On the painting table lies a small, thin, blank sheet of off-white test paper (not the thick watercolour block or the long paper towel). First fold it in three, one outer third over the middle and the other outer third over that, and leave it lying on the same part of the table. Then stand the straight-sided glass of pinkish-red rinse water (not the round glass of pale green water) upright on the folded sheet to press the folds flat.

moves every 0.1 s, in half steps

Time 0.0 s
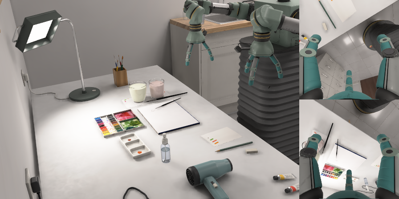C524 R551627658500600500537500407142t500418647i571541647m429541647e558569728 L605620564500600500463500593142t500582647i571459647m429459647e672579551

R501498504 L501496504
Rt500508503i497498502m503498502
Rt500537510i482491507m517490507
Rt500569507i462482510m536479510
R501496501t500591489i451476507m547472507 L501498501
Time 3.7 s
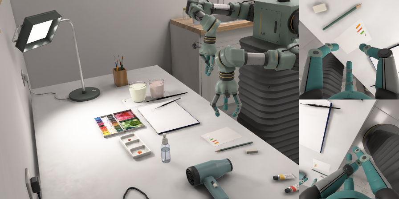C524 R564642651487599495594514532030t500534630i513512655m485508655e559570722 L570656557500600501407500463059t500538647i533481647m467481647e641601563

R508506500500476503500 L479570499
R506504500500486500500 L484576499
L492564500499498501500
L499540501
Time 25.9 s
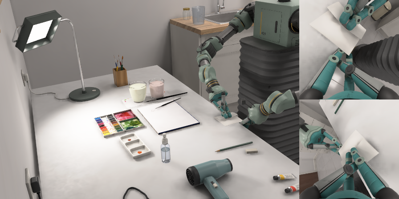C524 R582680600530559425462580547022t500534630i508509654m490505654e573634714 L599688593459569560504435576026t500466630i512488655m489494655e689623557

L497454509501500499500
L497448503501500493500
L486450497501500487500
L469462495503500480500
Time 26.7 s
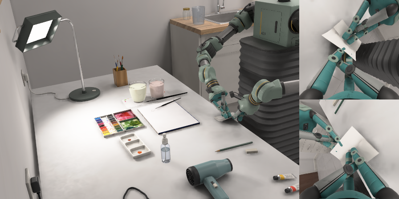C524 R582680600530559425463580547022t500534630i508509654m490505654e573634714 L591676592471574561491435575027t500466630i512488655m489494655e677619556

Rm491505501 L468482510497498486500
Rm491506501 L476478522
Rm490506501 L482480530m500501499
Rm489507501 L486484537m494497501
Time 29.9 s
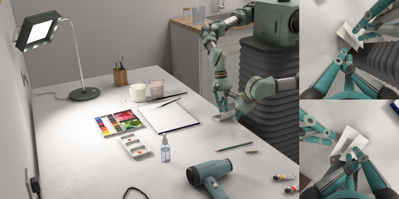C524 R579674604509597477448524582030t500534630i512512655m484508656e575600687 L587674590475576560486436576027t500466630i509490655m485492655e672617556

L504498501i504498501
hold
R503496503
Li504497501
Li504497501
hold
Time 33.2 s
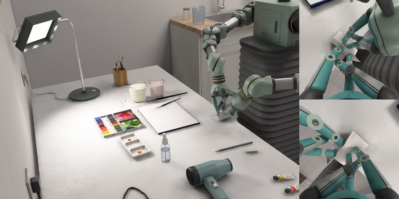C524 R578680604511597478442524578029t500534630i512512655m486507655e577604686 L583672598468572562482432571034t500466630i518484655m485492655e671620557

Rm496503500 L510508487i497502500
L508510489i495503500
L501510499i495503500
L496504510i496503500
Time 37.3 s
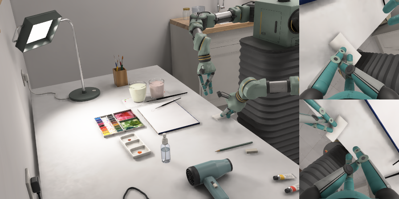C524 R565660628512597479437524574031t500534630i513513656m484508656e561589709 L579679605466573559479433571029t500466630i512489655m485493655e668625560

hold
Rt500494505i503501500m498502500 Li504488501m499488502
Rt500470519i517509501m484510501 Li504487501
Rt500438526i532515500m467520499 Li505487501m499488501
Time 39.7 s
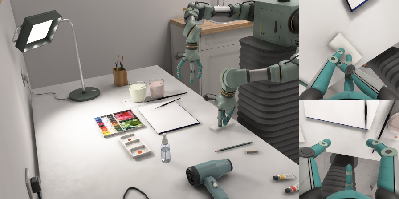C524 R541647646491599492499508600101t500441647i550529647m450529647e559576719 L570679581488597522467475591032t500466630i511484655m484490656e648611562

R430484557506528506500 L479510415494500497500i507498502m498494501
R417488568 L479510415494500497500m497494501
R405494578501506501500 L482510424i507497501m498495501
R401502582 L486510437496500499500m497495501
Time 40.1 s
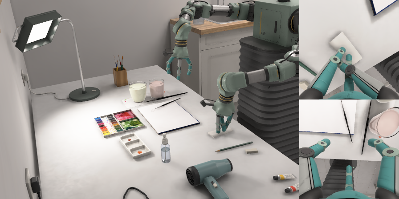C524 R526645658489599495508506599105t500440647i552530647m448530647e558574725 L566679567489597520466478591030t500466630i512487655m485491656e642608564

R398508582 L491506455i507496501
R401514582 L498498473
R403516579 L503488486497500500500m497494501
R410516575 L507480490
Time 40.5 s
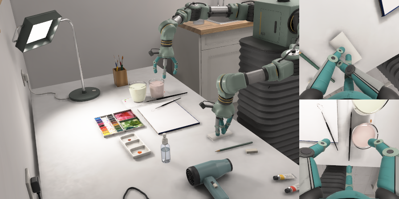C524 R510648670489599495508506599105t500440647i552530647m448530647e557578731 L565678562490598519466479592032t500466630i514486656m486490656e640607565

R427512563 L510472487m496497501
R447508549 L514464483i503499501
R468502530 L515454481i500501500m499502500
L515440481i495504499m502504499
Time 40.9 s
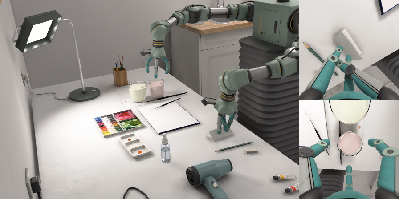C524 R498650679489599495508506599105t500440647i552530647m448530647e556581731 L567672559489598518466479592037t500466630i518484657m482488657e642604563

R497498506 L510424493496500499500m502505499
L502402507487498493500i496503499m502503499
L492392526480498489500
L484392540476498485500
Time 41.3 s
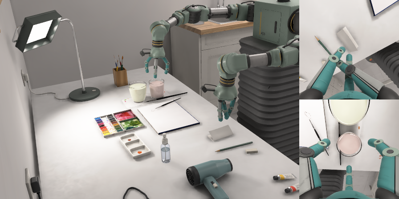C524 R498650679489599495508506599105t500440647i552530647m448530647e556581731 L567656560493599511465488593031t500466630i514487656m485492655e642595562

L482410541477498486500
R504498504 L485430533483498489500i499500500
L492456520490498493500
L497476511
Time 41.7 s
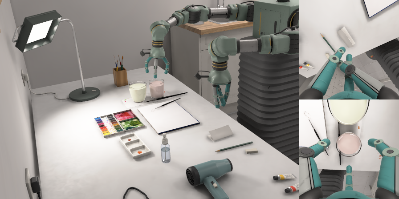C524 R498650680489599495508506599105t500440647i552530647m448530647e556581731 L564645564499600501463499593030t500466630i513487656m485492655e636585565

L501490504499500499500
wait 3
R503498503
Lt500501501i501500500m499500500
L503498503t500515512i509496502m491495502
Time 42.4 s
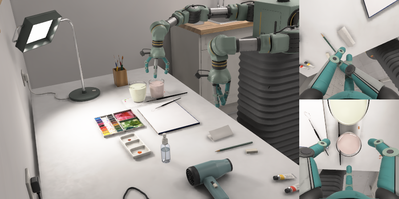C524 R498650680489599495508506599105t500440647i552530647m448530647e556581731 L564645565500600501463499593030t500466630i513487656m485492655e636584565

Lt500546524i528486501m473484501
Lt500576524i542479497m461477497
Lt500596507i547477490m456474491
Lt500570496m467480491
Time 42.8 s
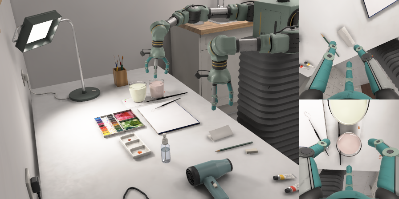C524 R498650680489599495508506599105t500440647i552530647m448530647e556581731 L564645565500600501463499593085t500539657i547471657m451472655e636585565

Li524488490m478487492
Lt500516494
hold
R503500503 Lt500501498i498501499m502501499
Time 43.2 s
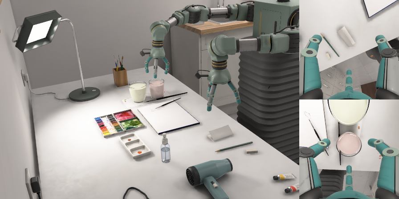C524 R498650680489599495508506599105t500440647i552530647m448530647e556581731 L564645565500600501463499593142t500579648i570460647m430460647e636585565

R500514503 Lt500489499i490506500m510506500
R500532503
R500550503 Lt500490499i491505499m509505499
R500558503 Lt500493499i491505499m508505499
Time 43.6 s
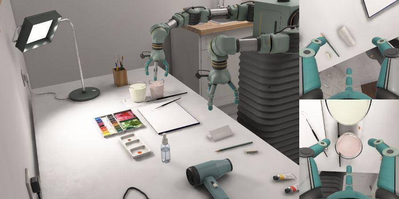C524 R498653680489599495508506599105t500440647i552530647m448530647e556584730 L564645565500600501463499593124t500570647i561465647m439465647e636585565

R501564504 Lt500495500i497502500m503502500
R503562503 Lt500495500i496503500m504502500
R503556503 Lt500503501i495503501m505503501
R503546503 Lt500495501i484509500m516509500
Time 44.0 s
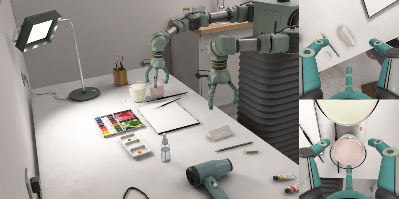C524 R497665680489599495508506599105t500440647i552530647m448530647e557591728 L564645565500600501463499593111t500563647i555468647m445468647e636585565

R503528503 Lt500498500i499500500m501501500
Lt500495500i497502500m503502500
Lt500499499i507496499m493496499
Rt500504500i497499500m503499500
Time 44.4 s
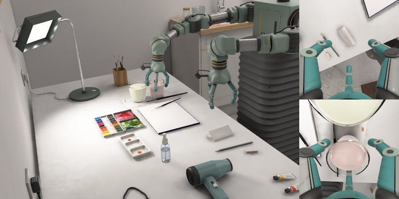C524 R497670680489599495508506599105t500440647i552530647m448530647e557594727 L564645565500600501463499593099t500561647i549472647m451472647e636585565

Rt500512500i491495500m510495500
Li502499500
Rt500508500i491494500m509494500
Rt500499500i490494500m510494500
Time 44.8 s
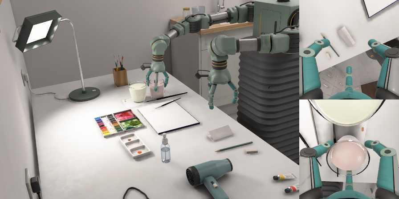C524 R497670680489599495508506599086t500450647i545526647m456526647e557594727 L564645565500600501463499593106t500560646i553470646m447470646e636585565

Rt500496499i496498499m504497499
Rt500507499i487493497m515491497
Rt500518497i476487493m526485492
Rt500521497i473485492m530484491
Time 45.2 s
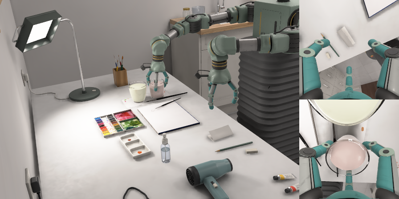C524 R497670680489599495508506599080t500449646i539522646m459523647e557594727 L564645565500600501463499593106t500560646i553469647m447470646e636585565

R504496501m529484491
hold
hold
hold
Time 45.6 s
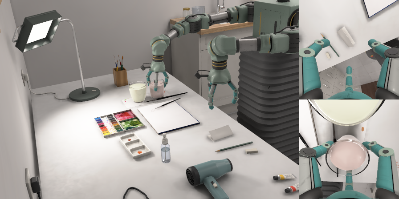C524 R497670680489599495508506599078t500450646i539522646m460523646e557594727 L564645565500600501463499593106t500560646i553469647m447470646e636585565

hold
R507494501
hold
R507494501
L504496501
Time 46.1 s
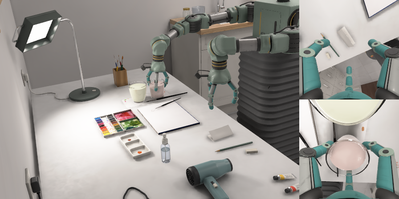C524 R497670680489599495508506599078t500450646i539522646m460523646e557594728 L564645565500600501463499593106t500560646i553469647m447470646e636585565

hold
hold
R504478501
R504462501
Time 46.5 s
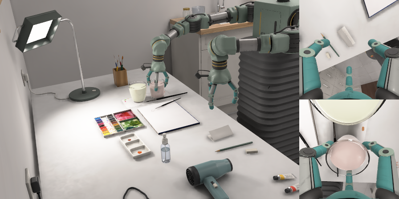C524 R498670680489599495508506599078t500450646i539522646m460523646e557594728 L565645564500600501463499593106t500560646i553469647m447470646e636585565

R506440500i473487492m528483491
R513428496
R531428480
R546440461
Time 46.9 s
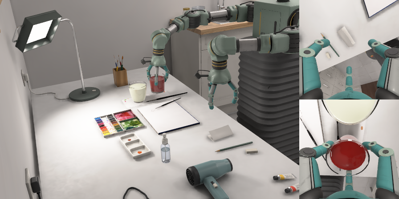C524 R498661679489599495508506599078t500450646i539522646m459523646e556587730 L564645564500600501463499593106t500560646i553469647m447470646e636584565

R566460441
R578478425
R585488418e507496465
R588492415e508502457
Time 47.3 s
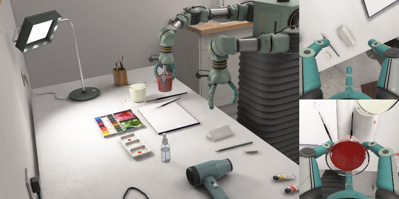C524 R511656666489599495508506599078t500450646i538522646m459523646e557582727 L565645564500600501463499593106t500560646i553469647m447470646e636584565

R589492417
R589492417
R588492418
R587492417
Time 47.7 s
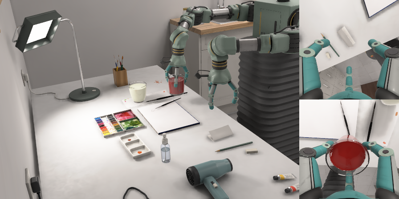C524 R526655652489599495508506599078t500450646i538522646m459523646e558582719 L565645564500600501463499593106t500560646i553469647m447470646e636584565

R587492417
R587492417
R588492418
R587492420
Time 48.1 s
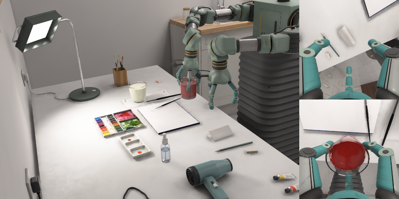C524 R541655637489599495508506599078t500450646i538522646m459523646e562581707 L565645564500600501463499593106t500560646i553469647m447470646e636584565

R587492420
R581494423m529485491
R568506435
R552522453
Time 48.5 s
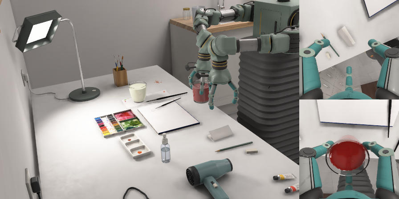C524 R555655623489599495508506600078t500450646i538522646m459523646e568582695 L565645564500600501463499593106t500560646i553469647m447470646e636584565

R531538474
R515546490
R504542501
R504534504
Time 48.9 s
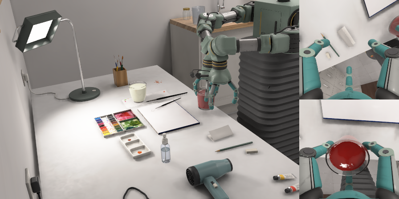C524 R558663619489599495508506599078t500450646i538522646m459523646e571588691 L565645564500600501463499593106t500560646i553469647m447470646e636584565

R501524504
R503520503
R501518504
R503516503
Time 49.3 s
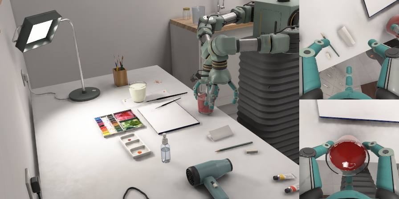C524 R558668619489599495508506599078t500450646i538522646m459523646e571591690 L565645564500600501463499593106t500560646i553469647m447470646e636584565

R501508504
R503502503
hold
hold
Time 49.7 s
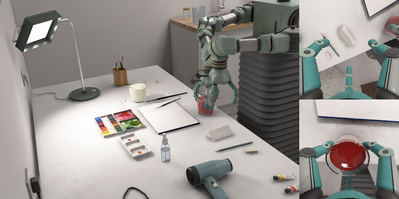C524 R558670619489599495508506599078t500450646i539522646m460523646e572592690 L565645564500600501463499593106t500560646i553469647m447470646e636584565

Rt500526495i469482489m534480488
hold
hold
hold
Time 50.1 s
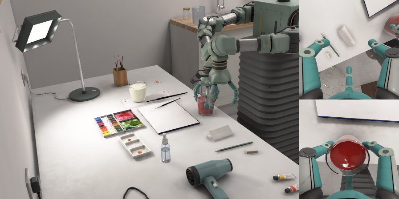C524 R558670619489599495508506599078t500450646i539522646m460523646e572592690 L565645564500600501463499593106t500560646i553469647m447470646e636584565

hold
hold
hold
hold
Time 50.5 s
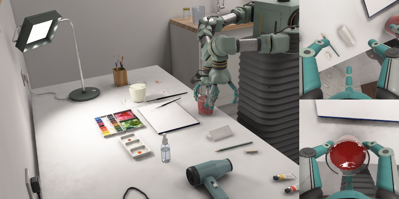C524 R558670619489599495508506599078t500450646i539522646m460523646e572592690 L565645564500600501463499593106t500560646i553469647m447470646e636584565

hold
hold
hold
hold
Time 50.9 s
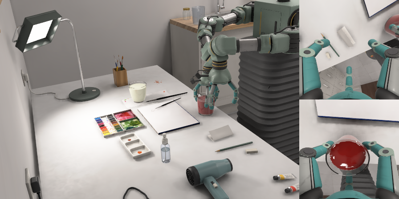C524 R558670619489599495508506599078t500450646i539522646m460523646e572592690 L565645564500600501463499593106t500560646i553469647m447470646e636584565

hold
hold
hold
hold
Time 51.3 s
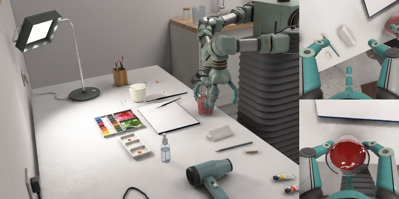C524 R558670619489599495508506599078t500450646i539522646m460523646e572592690 L565645564500600501463499593106t500560646i553469647m447470646e636584565

hold
hold
hold
hold
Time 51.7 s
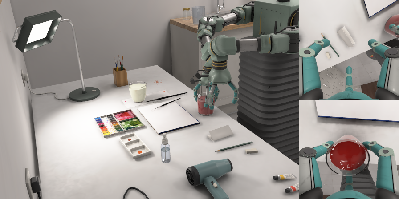C524 R558670619489599495508506599078t500450646i539522646m460523646e572592690 L565645564500600501463499593106t500560646i553469647m447470646e636584565

hold
hold
hold
hold
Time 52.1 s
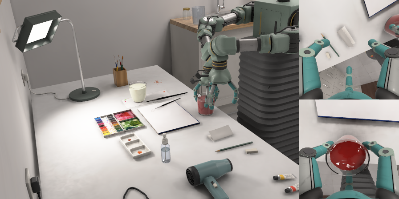C524 R558670619489599495508506599078t500450646i539522646m460523646e572592690 L565645564500600501463499593106t500560646i553469647m447470646e636584565

hold
hold
hold
hold
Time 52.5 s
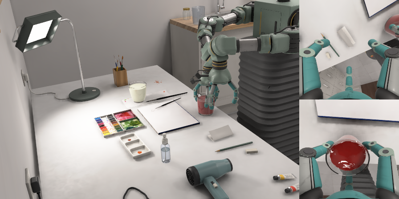C524 R558670619489599495508506599078t500450646i539522646m460523646e572592690 L565645564500600501463499593106t500560646i553469647m447470646e636584565

hold
hold
hold
hold
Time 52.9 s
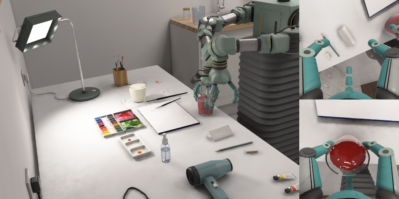C524 R558670619489599495508506599078t500450646i539522646m460523646e572592690 L565645564500600501463499593106t500560646i553469647m447470646e636584565

hold
hold
hold
hold
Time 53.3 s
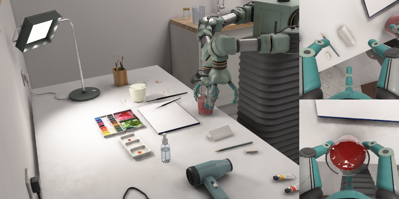C524 R558670619489599495508506599078t500450646i539522646m460523646e572592690 L565645564500600501463499593106t500560646i553469647m447470646e636584565

hold
hold
hold
hold
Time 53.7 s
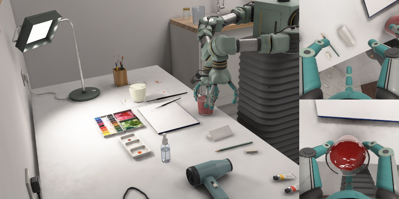C524 R558670619489599495508506599078t500450646i539522646m460523646e572592690 L565645564500600501463499593106t500560646i553469647m447470646e636584565

hold
hold
hold
R501498504
